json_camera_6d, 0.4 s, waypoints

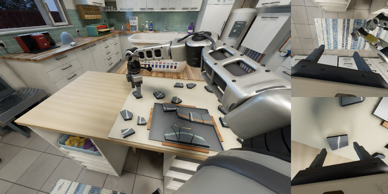R -59 -41 600, 0 77 64, 42 58 -70, 85. L -420 250 165, 0 76 65, 93 23 -27, 92. Base. Head -29 40. Camera 412, 0 -77 -64
{"right": {"position": [-0.059, -0.041, 0.600], "rotation": [0.907, -0.273, 0.320, 0.421, 0.580, -0.698], "gripper": 0.085}, "left": {"position": [-0.420, 0.250, 0.165], "rotation": [0.357, -0.609, 0.709, 0.934, 0.231, -0.272], "gripper": 0.092}, "base": [0.000, 0.000, 0.000], "head": [-0.512, 0.699]}

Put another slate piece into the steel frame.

{"right": {"position": [-0.059, -0.029, 0.611], "rotation": [0.905, -0.271, 0.329, 0.426, 0.584, -0.691], "gripper": 0.085}, "left": {"position": [-0.420, 0.250, 0.165], "rotation": [0.357, -0.609, 0.709, 0.934, 0.230, -0.272], "gripper": 0.092}, "base": [0.000, 0.000, 0.000], "head": [-0.511, 0.699]}
